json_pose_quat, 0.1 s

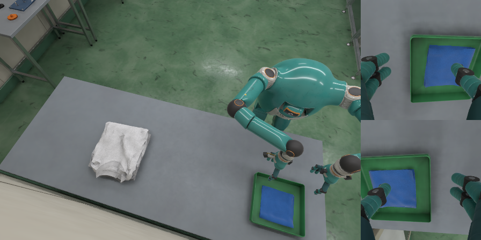R 551 -114 191, 11 0 -99, -99 1 -11, 90, tips 0 -54 146, 12 53 147, -12 53 147. L 554 108 191, 11 -1 -99, 99 0 11, 91, tips 0 54 146, 12 -54 147, -12 -54 147. Base. Camera 940 -493 1218, -46 -12 -88, -28 96 1
{"right": {"position": [0.551, -0.114, 0.191], "rotation": [0.037, -0.704, 0.708, -0.037], "gripper": 0.090, "thumb": [0.000, -0.054, 0.146], "index": [0.012, 0.053, 0.147], "middle": [-0.012, 0.053, 0.147]}, "left": {"position": [0.554, 0.108, 0.191], "rotation": [0.039, 0.707, 0.705, 0.035], "gripper": 0.091, "thumb": [0.000, 0.054, 0.146], "index": [0.012, -0.054, 0.147], "middle": [-0.012, -0.054, 0.147]}, "base": [0.000, 0.000, 0.000]}

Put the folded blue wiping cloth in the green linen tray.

{"right": {"position": [0.521, -0.127, 0.201], "rotation": [0.040, -0.704, 0.708, -0.040], "gripper": 0.099, "thumb": [0.000, -0.058, 0.146], "index": [0.012, 0.056, 0.147], "middle": [-0.012, 0.056, 0.147]}, "left": {"position": [0.524, 0.122, 0.201], "rotation": [0.041, 0.707, 0.704, 0.041], "gripper": 0.099, "thumb": [0.000, 0.057, 0.146], "index": [0.012, -0.056, 0.147], "middle": [-0.012, -0.056, 0.147]}}
